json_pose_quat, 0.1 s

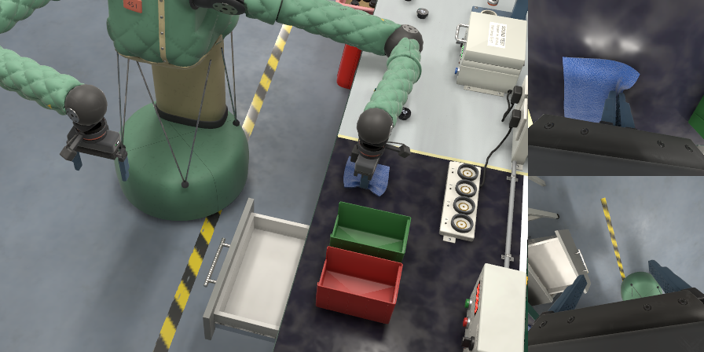R 810 156 929, 0 0 -100, 0 -100 0, 110. L 526 758 765, 0 1 -100, 99 -10 0, 4. Camera 1787 811 2172, -64 -17 -75, -27 96 1
{"right": {"position": [0.810, 0.156, 0.929], "rotation": [0.001, 1.000, 0.000, -0.001], "gripper": 0.110}, "left": {"position": [0.526, 0.758, 0.765], "rotation": [0.001, -0.743, -0.669, -0.003], "gripper": 0.004}}

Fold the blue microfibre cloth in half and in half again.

{"right": {"rotation": [0.001, 1.000, 0.000, 0.000]}, "left": {"position": [0.525, 0.757, 0.762], "rotation": [0.001, -0.743, -0.669, -0.002], "gripper": 0.005}}
